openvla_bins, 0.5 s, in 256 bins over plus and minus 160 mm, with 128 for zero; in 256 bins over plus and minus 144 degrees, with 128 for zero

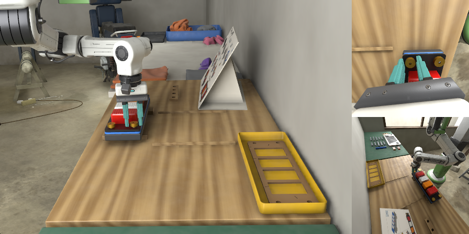R -133 14 1295, 3 94 34, -99 8 -12, 32. Base. Camera 533, -3 -94 -35

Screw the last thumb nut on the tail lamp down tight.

128 128 128 128 117 124 0 128 128 128
